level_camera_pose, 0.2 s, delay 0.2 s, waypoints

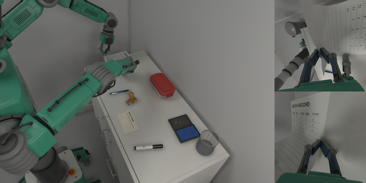R -92 876 986, -23 77 60, 27 64 -72, 0. L -204 775 1038, -26 96 -13, 86 29 41, 3. Base. Camera 1709, 0 73 68, 100 -1 0
R477719496477577560527564428000 L449694510474596487586529541003 B500500500

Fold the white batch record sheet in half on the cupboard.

R476717499480576562524565428000 L449694510475596487586529542000
